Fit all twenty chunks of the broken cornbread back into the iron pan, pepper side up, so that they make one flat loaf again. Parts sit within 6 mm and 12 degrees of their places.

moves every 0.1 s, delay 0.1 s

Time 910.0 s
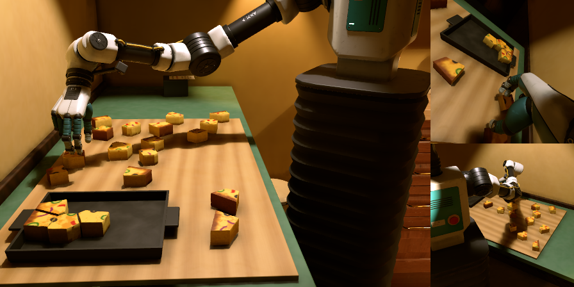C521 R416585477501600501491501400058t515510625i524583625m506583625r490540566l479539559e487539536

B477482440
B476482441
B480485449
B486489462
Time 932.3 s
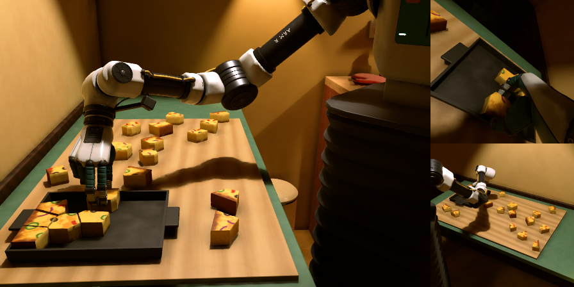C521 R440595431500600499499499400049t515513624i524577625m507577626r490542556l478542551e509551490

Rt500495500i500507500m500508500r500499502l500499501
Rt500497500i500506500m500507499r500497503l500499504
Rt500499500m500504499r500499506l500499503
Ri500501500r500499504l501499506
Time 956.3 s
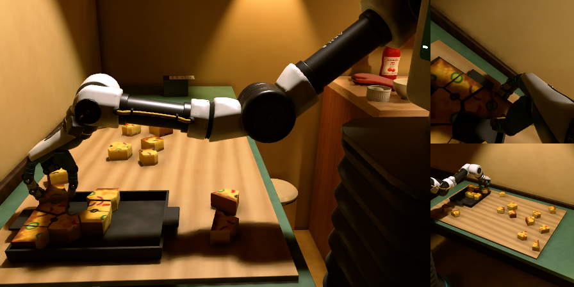C521 R417593427499600501400499496046t515514624i524575625m506575625r490543556l478542551e520548422

R501502500
R501502500
hold
hold
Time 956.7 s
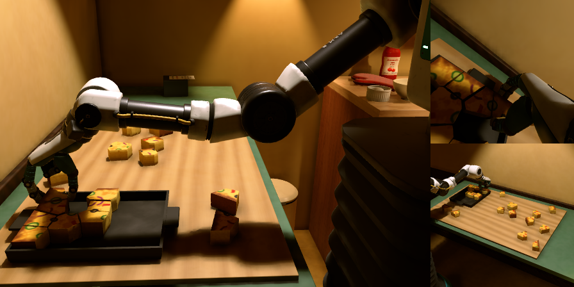C521 R417595427500600501400500496046t515514624i524575625m506575625r490543556l478542551e520548423

hold
Rt500504500i500498500m500498500
Rt499500500i500500501m500500501
Rt500498500i500502500m500502500
Rt500496500i500504500m500504500
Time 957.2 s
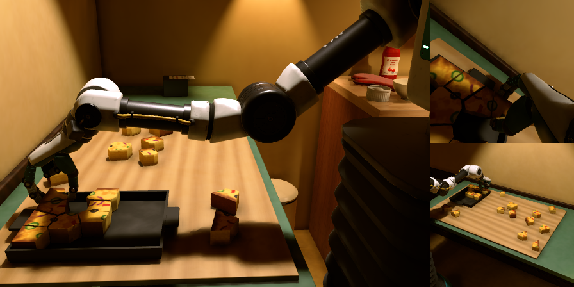C521 R416595428499600501400499496047t515514624i524575625m507576625r490543556l478542551e520548423

Rt500490500i500513499m500512499r500499502l500499501
Rt500492500i500512500m500511500r500497503l501497503
Rt500495500r500498506l501498505
Rr500499504l500499504
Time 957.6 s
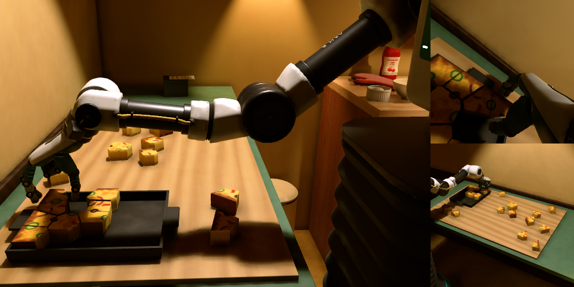C521 R416595428499600501400500496065t515506624i524586625m507585625r490541558l478540552e520548423

Rr500500503l500500502
Rr500500502l500500503
R501493499r500500502
R502485499499500500500r500500502l500500503
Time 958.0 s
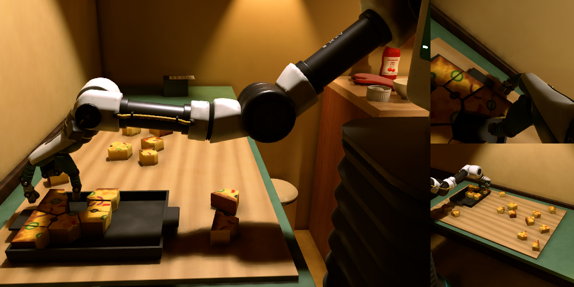C521 R416594428500600501400500496069t515505624i524588625m507588625r490540563l478539557e520548423

R502477503499502500500r500500502
R503474510500507500500r500500502
R504477521500514500500r500500502l501500501
R507488534500521499500
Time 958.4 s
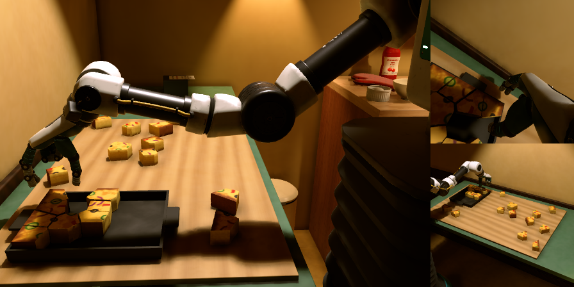C521 R417585432499600500400499506069t515505624i524588625m507588625r490540565l478539559e520548424

R508496542500526499500
R508498544500527500500
R507498537500524500500
R506498526500517500500
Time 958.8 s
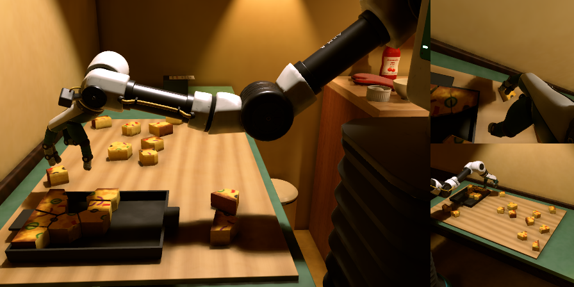C521 R420584449500600499408500539069t515505624i524588625m507588625r490540566l479539560e521549428

R503498514501510500500
hold
R501498500
hold
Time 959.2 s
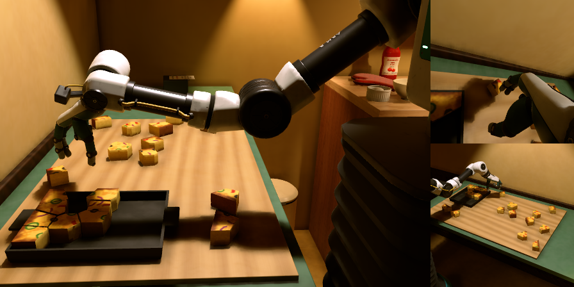C521 R421585454500600500414500551069t515505624i524588625m507588625r490540566l479539560e520549431

hold
B499498495
B496493482
B493486465
B489480450
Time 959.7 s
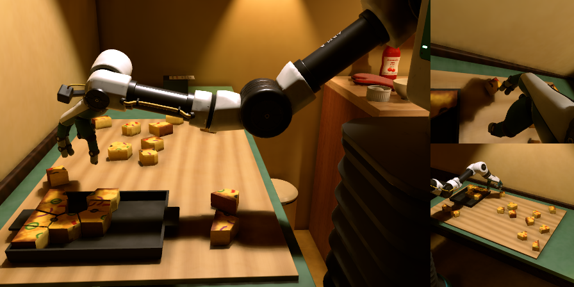C521 R424585461500600500415500553069t515505624i524588625m507588625r490540566l479539560e524549437

B487477441
B487477440
B488479446
B491484459
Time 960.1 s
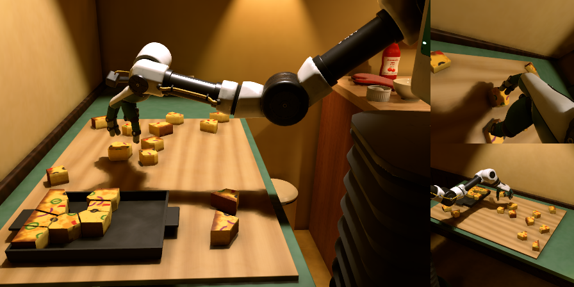C521 R442585495500600500424500566069t515505624i524588625m507588625r490540566l479539560e536549453

B495491476
B498495487
B499492482
B498485465
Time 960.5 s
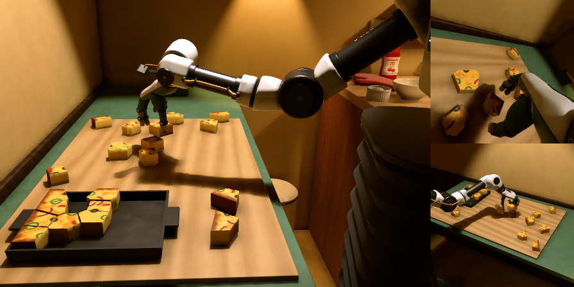C521 R455584512500600500430500572069t515505624i524588625m507588625r490540566l479539560e544549462

B496478450
B495474441
B495473440
B496476447
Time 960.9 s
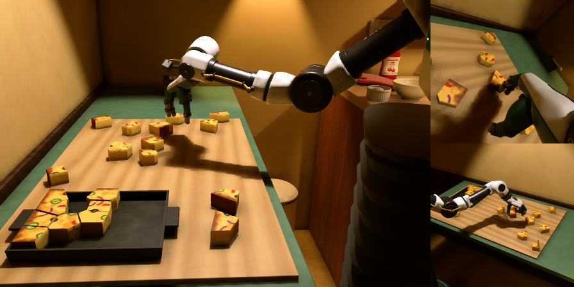C521 R474585538500600500441500581069t515505624i524588625m507588625r490540566l479539560e557549477

B497483462
B498492480
hold
hold
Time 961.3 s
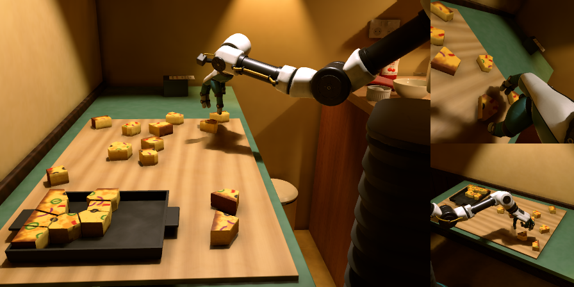C521 R495585560500600500451500587069t515505624i524588625m507588625r490540566l479539560e569549488

hold
hold
hold
hold
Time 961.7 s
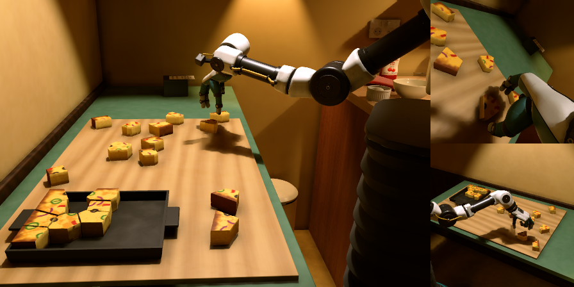C521 R494584558500600500451500587069t515505624i524588625m507588625r490540566l479539560e569549488

hold
hold
hold
hold
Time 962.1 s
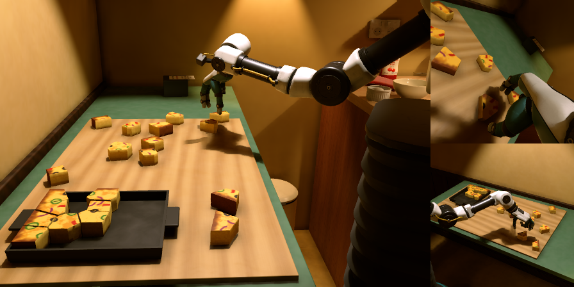C521 R495584559500600500451500587069t515505624i524588625m507588625r490540566l479539560e569549488

R499500500t500499500i500501500m500502500
R498503501
R498510500
R499517499
